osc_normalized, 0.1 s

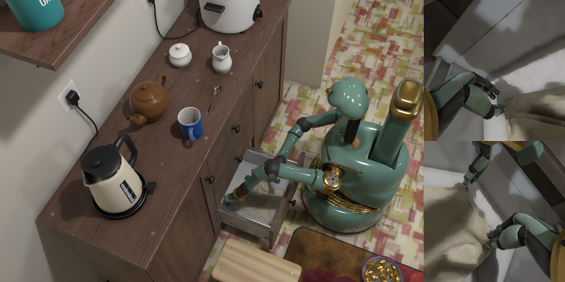R 403 127 149, 0 1 -100, 97 23 0, 0, tips 11 33 106, 19 40 105, 3 43 106. L 468 293 143, -12 -6 -99, -89 -43 14, 22, tips 13 -22 104, 18 -57 105, 3 -57 106. Camera 16 1059 2068, 30 -46 -84, -90 -42 -10

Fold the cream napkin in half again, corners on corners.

[0.000, 0.000, 0.000, 0.000, 0.000, 0.000, 1.00, 0.000, 0.000, 0.000, 0.000, 0.000, 0.000, 0.000, 0.000, 0.000, -0.033, 0.011, 0.032, -0.014, -0.026, 0.048, 0.45, 0.000, 0.000, 0.000, 0.000, 0.000, 0.000, 0.000, 0.000, 0.000]
